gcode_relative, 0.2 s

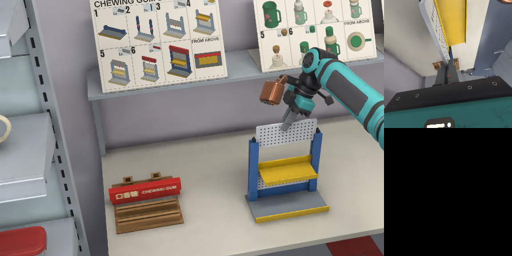R 567 367 291, -17 40 -90, -92 -39 -1, 5. Camera -787 335 1168, 81 20 -55, 21 -98 -4

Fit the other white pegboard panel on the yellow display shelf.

G91 G1 X0.2 Y0.2 Z-26.7 A0.0 B0.0 C0.0 S0.4
